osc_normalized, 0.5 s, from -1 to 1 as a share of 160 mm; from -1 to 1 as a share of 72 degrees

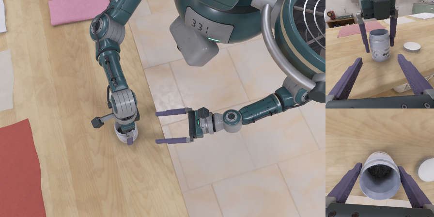R 388 -121 48, 7 -6 -100, -69 -73 0, 80. L 336 -24 72, 47 -85 -26, -88 -48 0, 80. Camera 577 110 968, -32 -16 -93, -47 88 1

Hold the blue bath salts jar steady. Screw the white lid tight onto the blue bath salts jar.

[0.030, -0.029, 0.169, 0.009, 0.013, 0.000, -1.00, 0.000, 0.000, 0.000, 0.000, 0.000, 0.000, -1.00]
